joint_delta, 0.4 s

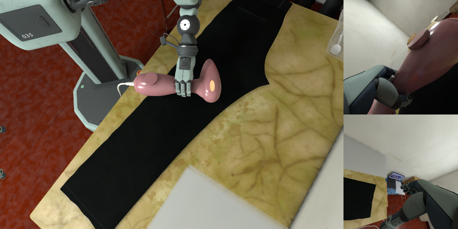R joints 150 -12 46 59 57 -43 -15, 563 22 381, 0 0 -100, 100 0 0, 81, tips 13 -10 103, 18 89 104, 3 90 105, -11 90 102. L joints 147 39 -62 124 -70 1 -80, 374 419 88, 32 -10 -94, -90 29 -34, 25, tips 12 -15 103, 19 -53 105, 4 -52 105, -11 -54 102. Torso joints 619. Camera 741 420 856, -35 -6 -93, 18 98 -13

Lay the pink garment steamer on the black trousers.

R500501500501500501500500 L581561323486471524535485t501469490i498519492m500510495r501508497
